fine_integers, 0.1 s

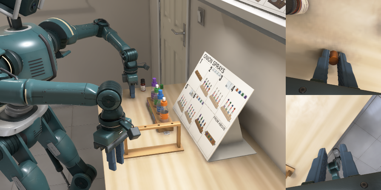R 564 -361 1018, 0 0 -100, -26 -97 0, 24. L 350 351 868, 0 0 -100, 50 -87 0, 16. Base. Camera 878 -1020 1575, -29 85 -44, 95 31 -4
56425,-36148,101763,31137,-4117,2,2378,35029,35086,86758,-30341,-8108,13,1596,0,0,0

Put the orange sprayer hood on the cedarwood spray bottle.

56424,-36149,101764,31141,-4110,16,2378,35030,35088,86763,-30351,-8114,-11,0,1,6,4
